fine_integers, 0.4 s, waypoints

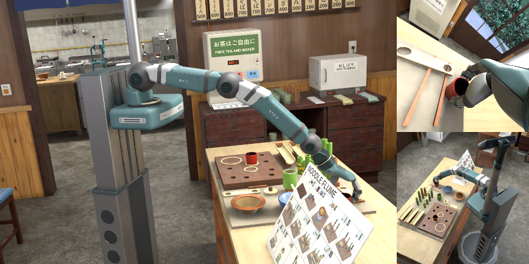R 788 75 53, 0 0 -100, 100 8 0, 46, tips 15 15 125, 24 76 125, 6 76 126. Base. Camera 880 -1406 736, -38 88 -27, 92 37 -8
78840,7514,5340,-21294,-23048,15,4645,1539,1466,12462,2400,7595,12544,623,7627,12567,0,0,0

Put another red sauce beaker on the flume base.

78753,7577,6520,-21296,-23048,17,2952,1664,3692,12057,2280,6494,12355,624,6434,12251,-1,0,1
